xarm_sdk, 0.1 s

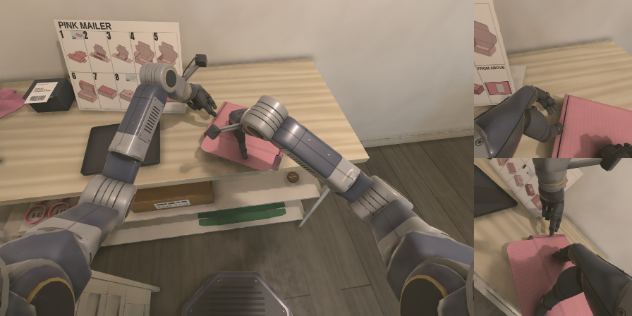R 519 -2 92, 5 1 -100, 95 30 5, 96, tips 15 -17 120, 21 102 125, 4 106 125, -12 107 122, -28 103 103. L 648 84 88, -9 -55 -83, -95 -20 23, 23, tips 16 -28 125, 24 -66 125, 7 -66 125, -10 -40 66, -21 -39 60. Base. Head 0 55. Camera 103 1 595, 57 0 -82, 0 -100 0
right.set_servo_cartesian([518.9, -2.4, 92.0, 176.9, 0.1, 107.7])
right.set_gripper_position(850)
right.move_thumb(15.1, -16.7, 119.9)
right.move_index(21.0, 101.8, 125.5)
right.move_middle(3.7, 106.1, 125.3)
right.move_ring(-12.2, 106.9, 122.0)
right.move_little(-28.0, 103.5, 102.7)
left.set_servo_cartesian([647.7, 84.4, 87.5, 164.3, -30.2, -70.2])
left.set_gripper_position(208)
left.move_thumb(15.5, -27.5, 124.6)
left.move_index(23.9, -66.4, 125.5)
left.move_middle(6.8, -65.5, 125.0)
left.move_ring(-9.8, -40.2, 66.1)
left.move_little(-21.1, -38.9, 59.7)
base.move(0.0, 0.0, 0.0)
head.move(0.1, 55.3)

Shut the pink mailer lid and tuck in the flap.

right.set_servo_cartesian([518.0, -3.3, 79.8, 168.6, 0.2, 107.7])
right.move_thumb(13.7, -15.6, 120.3)
right.move_index(21.2, 105.3, 123.8)
right.move_middle(4.3, 105.4, 125.3)
right.move_little(-28.2, 104.2, 102.1)
left.set_servo_cartesian([645.6, 82.9, 74.7, 164.6, -29.3, -70.3])
left.set_gripper_position(193)
left.move_thumb(5.9, -29.6, 123.6)
left.move_index(23.9, -66.5, 125.5)
left.move_middle(6.1, -64.9, 124.9)
left.move_ring(-9.8, -40.4, 65.5)
left.move_little(-20.8, -38.9, 59.7)
base.move(0.0, 0.1, 0.0)
